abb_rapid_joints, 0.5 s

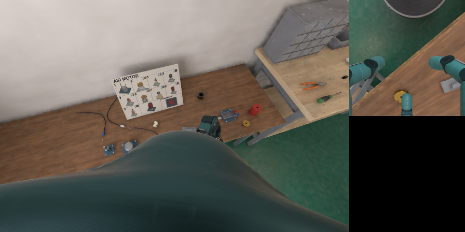R joints 21 3 88 -37 -107 -70, 324 -159 110, 0 0 -100, 73 68 0, 74, tips 0 -46 153, 39 23 152, -39 23 152. Torso joints 835. Base. Camera 91 9 948, 44 6 -90, 14 -99 0
MoveAbsJ [20.7,3.1,88.1,-36.9,-107.5,-69.8], vmax, fine, tool0;
g_MoveTo 74.4;
Set_thumb [0.0,-45.7,152.7];
Set_index [39.3,22.7,152.5];
Set_middle [-39.3,22.7,152.5];
Set_torso [834.7];
Set_base [0.0,0.0,0.0];

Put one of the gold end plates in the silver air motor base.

MoveAbsJ [21.0,2.8,88.6,-37.0,-107.4,-70.1], vmax, fine, tool0;
g_MoveTo 75.3;
Set_thumb [0.0,-46.0,152.7];
Set_index [39.4,22.7,152.4];
Set_middle [-39.4,22.7,152.4];
Set_base [128.3,-6.4,-5.7];
